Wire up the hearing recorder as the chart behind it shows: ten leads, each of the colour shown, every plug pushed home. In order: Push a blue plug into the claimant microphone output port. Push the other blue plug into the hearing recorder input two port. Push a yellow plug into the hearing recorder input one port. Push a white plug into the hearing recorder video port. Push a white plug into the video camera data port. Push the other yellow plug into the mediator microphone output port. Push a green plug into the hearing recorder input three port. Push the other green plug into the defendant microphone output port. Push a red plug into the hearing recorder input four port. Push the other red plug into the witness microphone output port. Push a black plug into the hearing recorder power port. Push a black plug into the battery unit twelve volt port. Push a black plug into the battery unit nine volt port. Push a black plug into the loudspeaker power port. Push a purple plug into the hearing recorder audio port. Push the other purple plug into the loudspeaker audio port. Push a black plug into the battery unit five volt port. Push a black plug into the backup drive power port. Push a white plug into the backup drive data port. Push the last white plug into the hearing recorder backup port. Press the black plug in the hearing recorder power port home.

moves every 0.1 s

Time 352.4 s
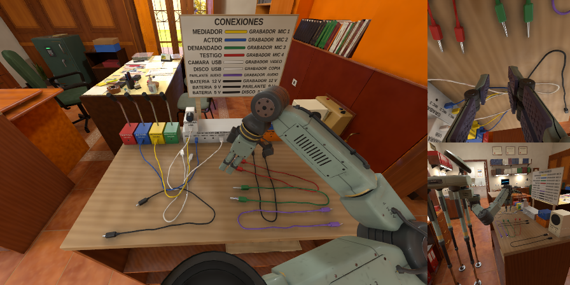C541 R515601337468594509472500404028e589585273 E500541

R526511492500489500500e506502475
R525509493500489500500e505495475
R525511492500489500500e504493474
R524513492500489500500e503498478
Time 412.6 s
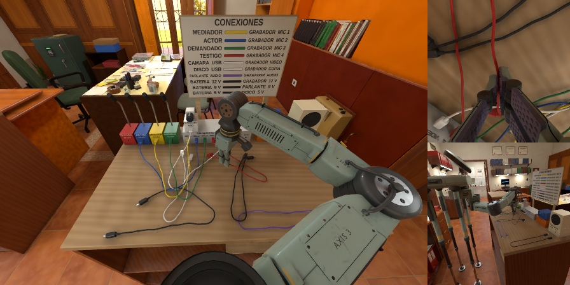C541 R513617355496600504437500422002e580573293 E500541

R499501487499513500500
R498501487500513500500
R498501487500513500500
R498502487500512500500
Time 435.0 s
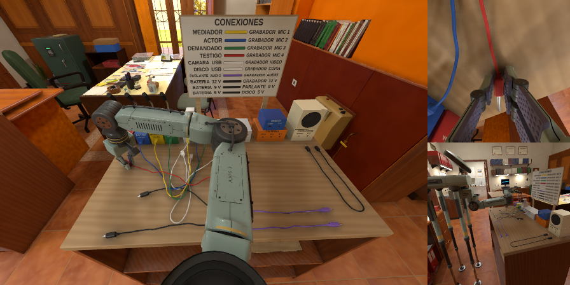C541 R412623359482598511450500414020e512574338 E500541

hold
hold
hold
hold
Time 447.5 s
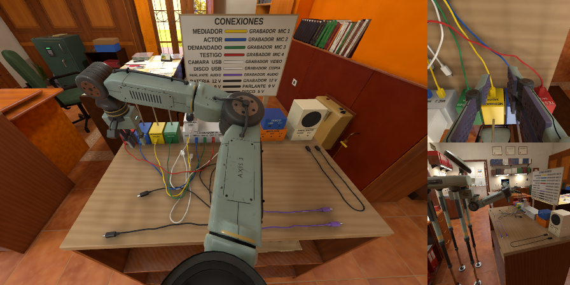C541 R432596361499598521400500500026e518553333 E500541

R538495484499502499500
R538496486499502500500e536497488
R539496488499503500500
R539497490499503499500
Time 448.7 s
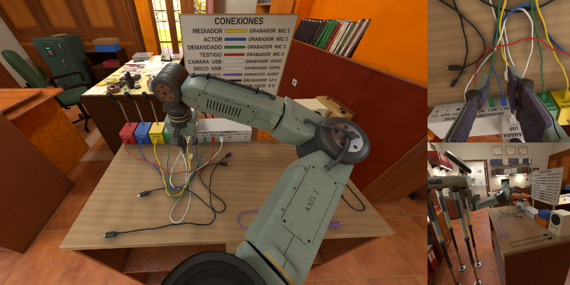C541 R482594352503598521401500514026e561556312 E500541

R537501497500504500500e526492468
R538501497500504500500e525492467
R539501496500504499500
R540501496499504499500
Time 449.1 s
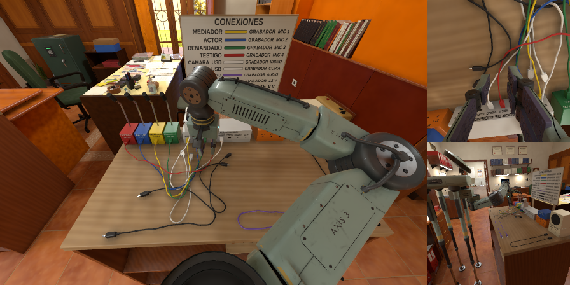C541 R498595350504598521402500520026e573556299 E500541

R539502497499504500500e520509472
R537501497500503500500
R532501497500503500500
R526501497500503499500e511501479
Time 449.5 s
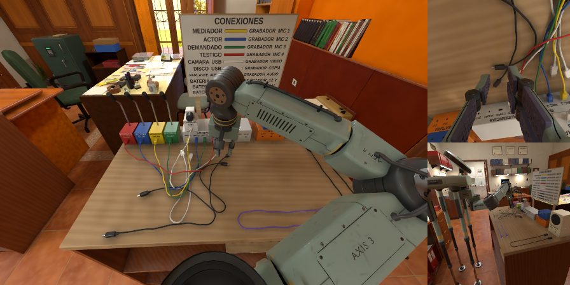C541 R512595349504598520403499524026e580560288 E500541

R520501498e507492480
R513500499e503488484
R507500500500501500500
hold
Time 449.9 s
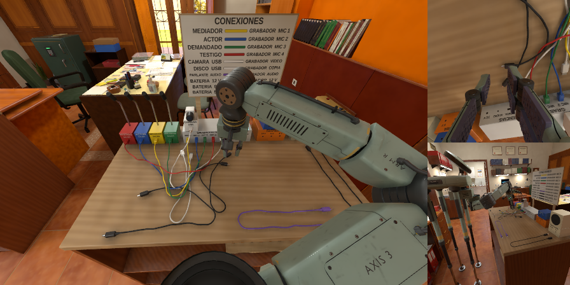C541 R517595348506598520403500526026e582557281 E500541

hold
R500500500
hold
R500501501500500500503e499497500
R500502503500501500500
R500504505500503500497
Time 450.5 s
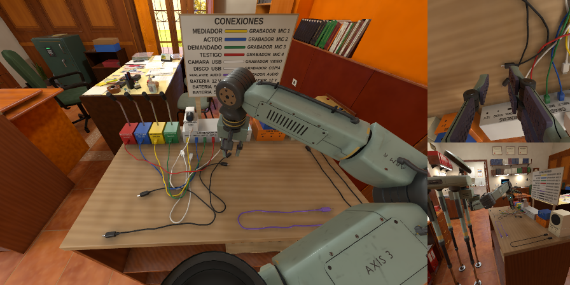C541 R517596349506598520404500527029e582556281 E500541

R499507508500505500500
R499509512500507500500
R499511515500509500500
R498513517500511500500
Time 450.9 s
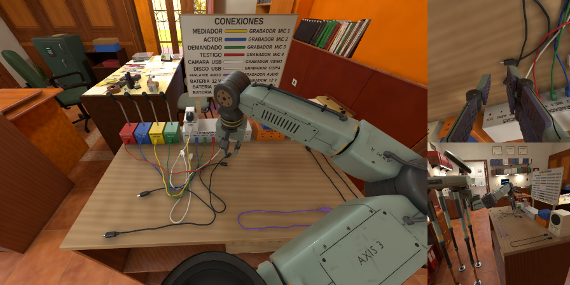C541 R517600354508598519407500536025e581556285 E500541

R498514519500512500500
R498514519500512500500e491498515
R499515520500512500500
R499514519500512500500
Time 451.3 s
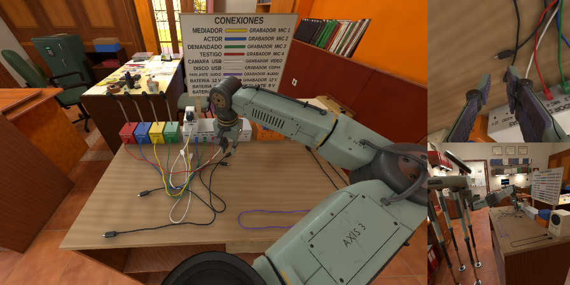C541 R516605361511598517414501552025e577555292 E500541

R499513519501512500500
R500511516501510500500
R500509513501508500500
R500506510500506500500
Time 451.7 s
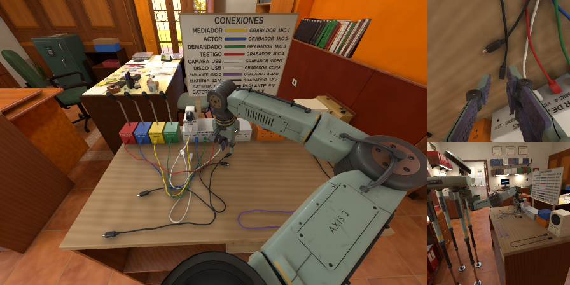C541 R516610368513598515423500564025e574557297 E500541

R500504507500504500500
R500502503500502500500
hold
hold
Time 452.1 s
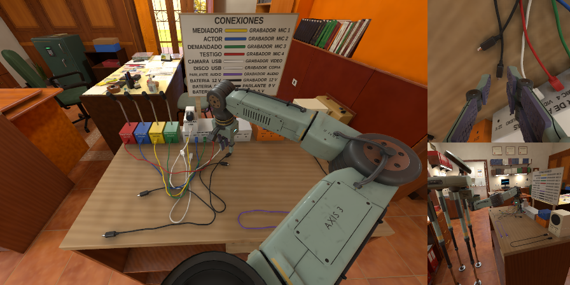C541 R516611370514598515426500567025e573557299 E500541

R500502500500501500500
R499504501500502500500
R498507501501503500500e499499501
R499510500501504500500
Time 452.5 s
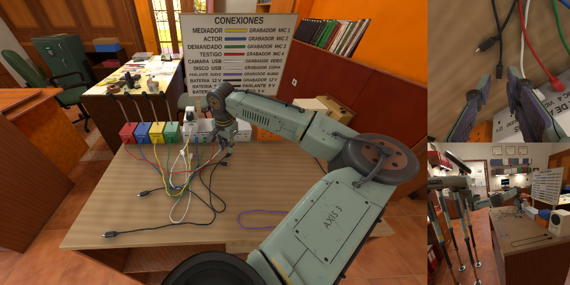C541 R516613370514598515427500569025e573557299 E500541

R499514500501506500500
R499518501500506500500
R498518501
R499515500500501500500
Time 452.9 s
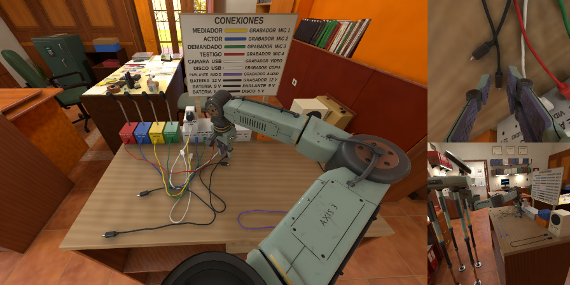C541 R515620371515598514432500574025e572560301 E500541

R500510499
R501506500
R500503500
hold
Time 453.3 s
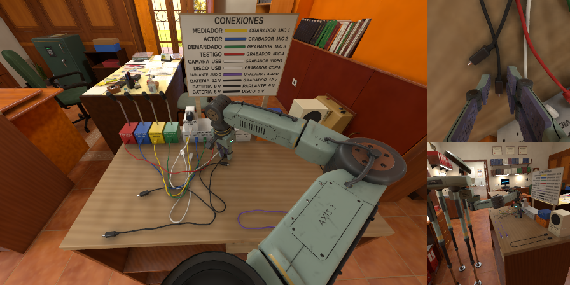C541 R515622371515598514433500574025e573562301 E500541

hold
R500501500500500500483
hold
hold
hold
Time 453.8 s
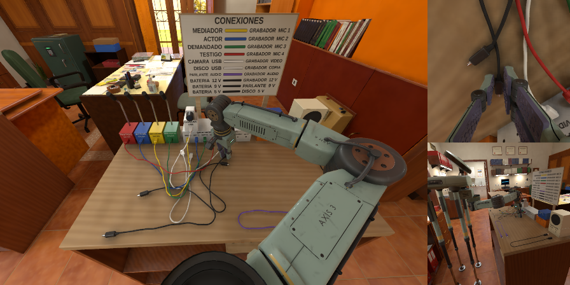C541 R515623371515598514433500574013e573562301 E500541

hold
hold
hold
R500501500500500500504
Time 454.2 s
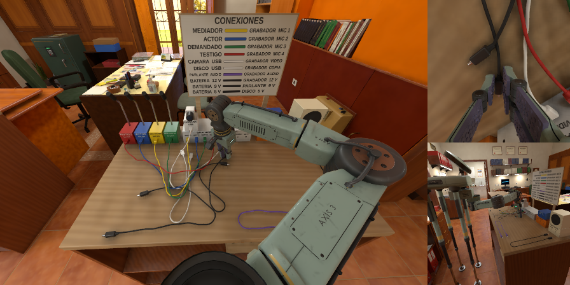C541 R515623371515598514433500574012e573562301 E500541

hold
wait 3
R500498501
R500494503
R501489506500499500500e497492501
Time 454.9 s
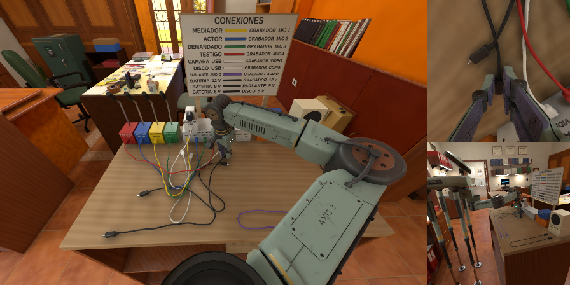C541 R515622371515598514433500574012e573562301 E500541

R503486507500497500500
R507488507500493500500
R510493506500490500500
R513497505500487500500
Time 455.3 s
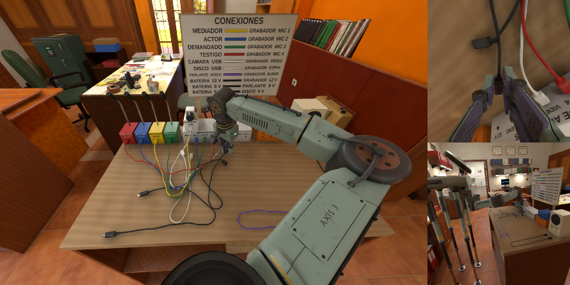C541 R518617374514598515426500568012e573560300 E500541

R515498505501486500500
R516498505501486500500
R515498505500486500500
R515499505500486500500e507502491
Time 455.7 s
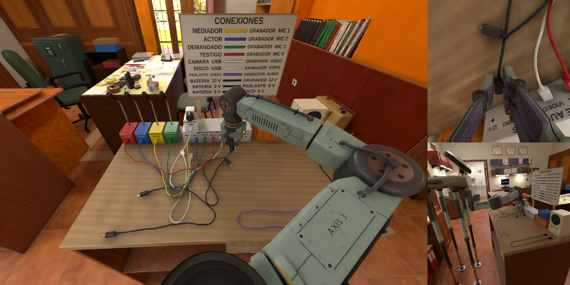C541 R524616376510598519414499551012e576563296 E500541

R515500505500486500500
R515500504500486500500
R514500504500486500500
R514499505501486500500
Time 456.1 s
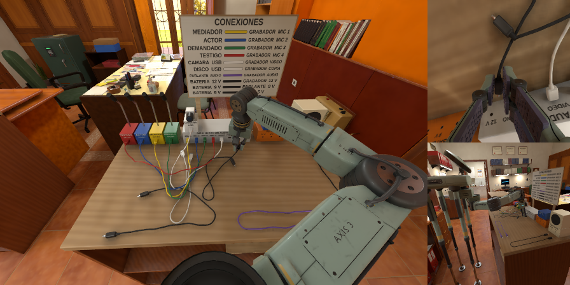C541 R530617378506598520405499533012e579565293 E500541

R515498505501486499500
R514498504500486500500
R513499504500487500500
R512500503500488500500
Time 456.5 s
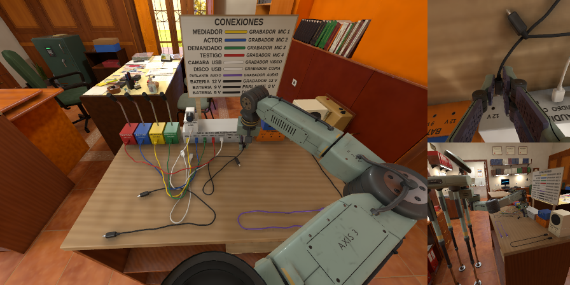C541 R536617380502598521401499513012e581568290 E500541

R511500504500490500500e502501496
R509500504500491500500
R508499505500492499500
R506500508500494500500
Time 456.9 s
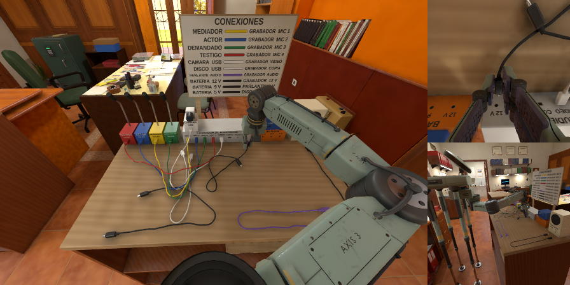C541 R540616381499598521400499499012e582569289 E500541

R504501510500496500500
R502501511
R500501510501499500500
R499501507
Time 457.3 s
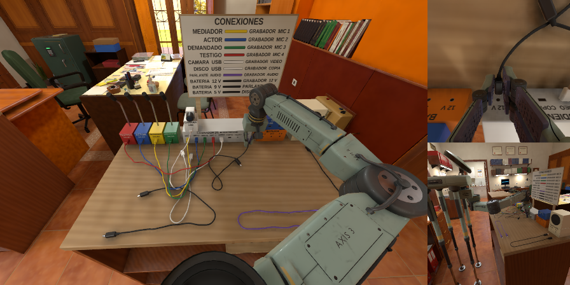C541 R541617386498598521400499495012e581570292 E500541

R500501504
R500500502
hold
hold
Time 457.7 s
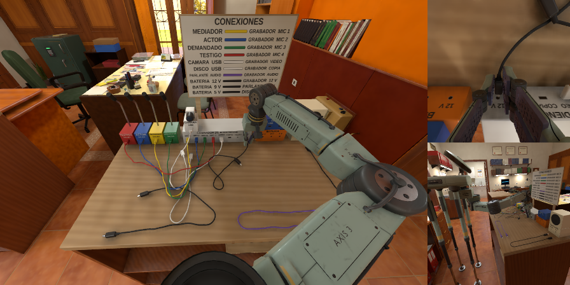C541 R541617387498598522400499495012e580570292 E500541

hold
hold
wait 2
R500500501
R501500502499500500500
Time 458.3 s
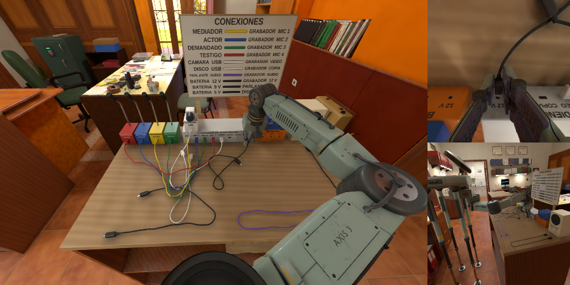C541 R541617387498598522400499495012e580570292 E500541

R501500503
hold
R501500501
hold
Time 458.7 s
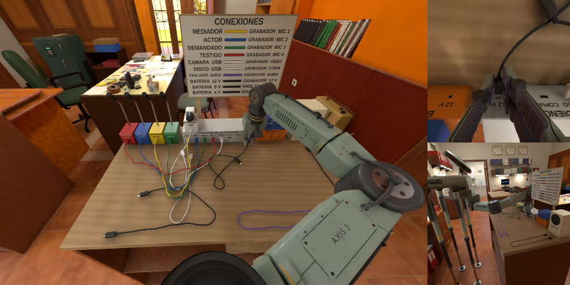C541 R541617388498598521400499495012e580570293 E500541

hold
R500500500500499500500
hold
hold
hold
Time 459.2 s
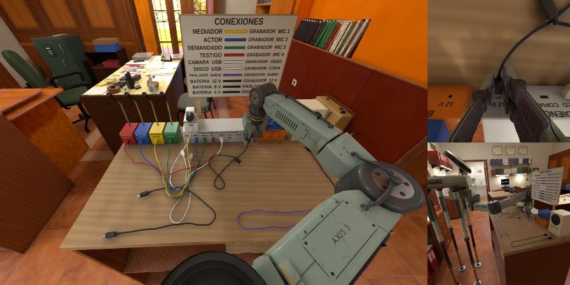C541 R541617388498598521400499494012e580570293 E500541

R500500501
hold
R500501502
R500501503500501500500
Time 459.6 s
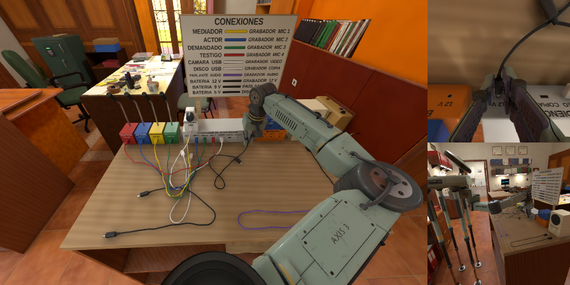C541 R541617388498598521400499494012e579570294 E500541

hold
R500501502
R500501502501500499500
hold
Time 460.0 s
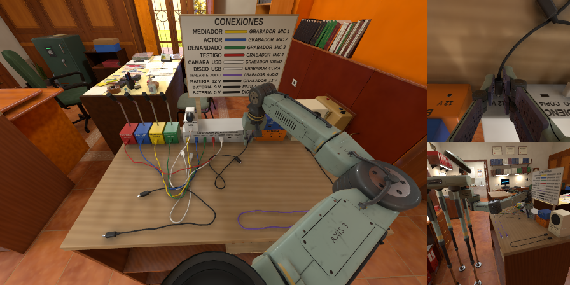C541 R541617389498598521400499495012e579570294 E500541

hold
hold
hold
R500500503
R500500504
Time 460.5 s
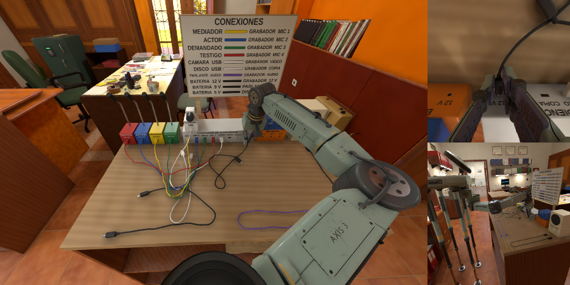C541 R541617389498598521400499495012e579570294 E500541

R500500506
R500500507
R500500508
R500500507
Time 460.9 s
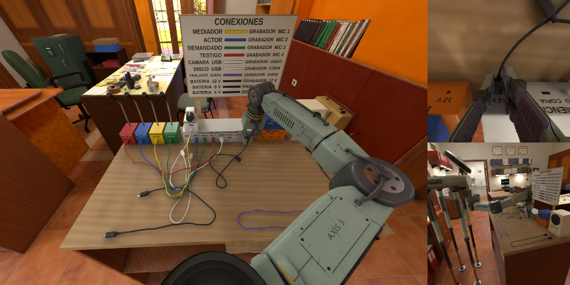C541 R541617391498598520400499495012e578570296 E500541

R500500506
hold
R501501506e499497501
hold
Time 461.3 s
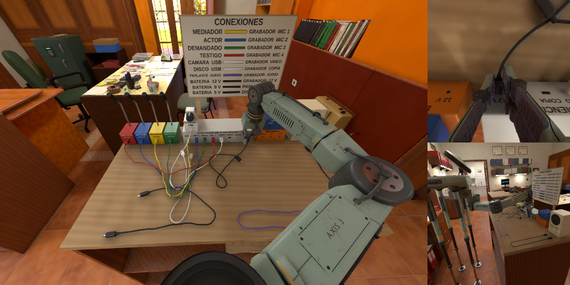C541 R541617391498598520400499495012e578570297 E500541

hold
hold
R501501504
R501501503
R501501501
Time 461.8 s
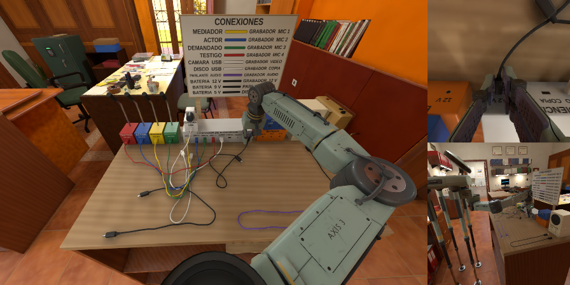C541 R541617391498598521400499495012e578569296 E500541

R501501500
R501501499
hold
hold
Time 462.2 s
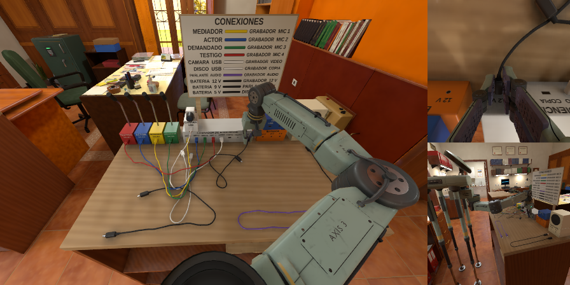C541 R541617390498598522400499495012e579570295 E500541

R500500499499501500516
hold
hold
R500500500
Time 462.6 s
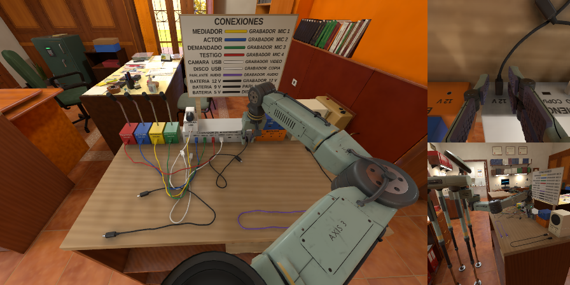C541 R541617390498598521400499495028e578570295 E500541

hold
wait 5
R500499499
R501496498
R501490496
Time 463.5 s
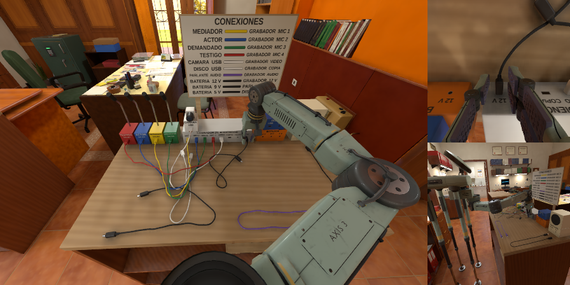C541 R541616389498598521400499496028e579569295 E500541

R500484494
R499480491500502500500
R499477489500505500500e501485492
R498482489500510500500
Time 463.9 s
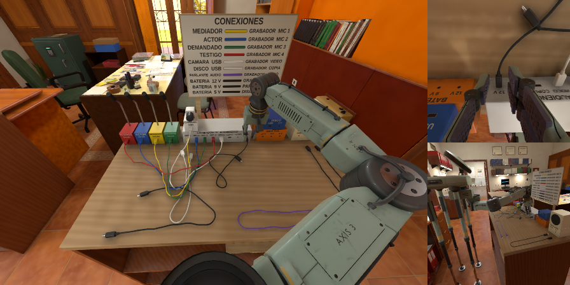C541 R541607386500598522400500500028e579565292 E500541

R497492492500514500500
R496499495500517500500
R497501496500519500500
R496501496499519500500e497491502
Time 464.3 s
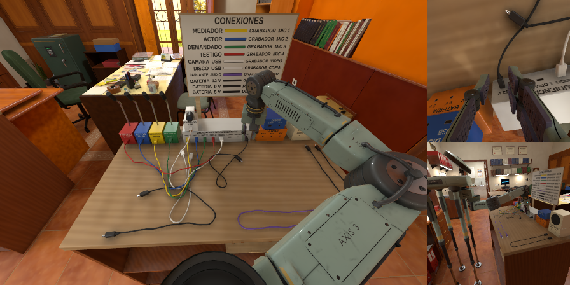C541 R540606383505598521403499525028e579562292 E500541

R496501496499519500500
R495501496500518500500
R496502495500518500500
R497502495500518500500
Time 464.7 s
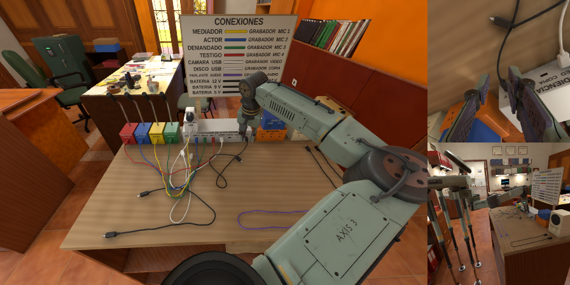C541 R538607381510598519414500550028e578559293 E500541

R497502496500518500500e496493502
R497502496500518500500
R496501496500519500500
R496501496500518500500
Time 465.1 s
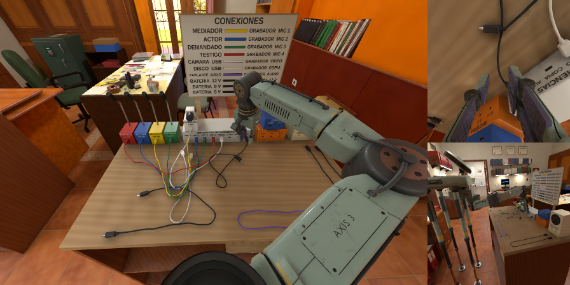C541 R536607380515598516430499571028e576556294 E500541

R495502496500518501500
R496502496500518501500e495494504
R496502495499519500500
R496501495499519500500
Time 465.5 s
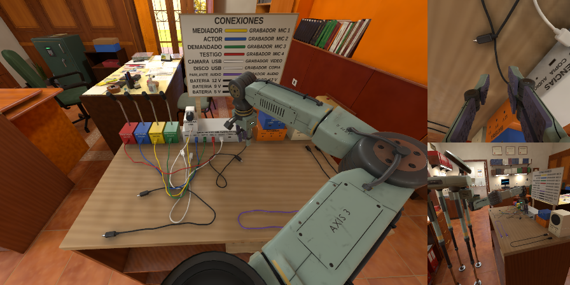C541 R535608378518598510451500587028e574554296 E500541

R496501496500519500500
R497502496500518500500
R496502496500518500500e495495504
R496502496500518500500
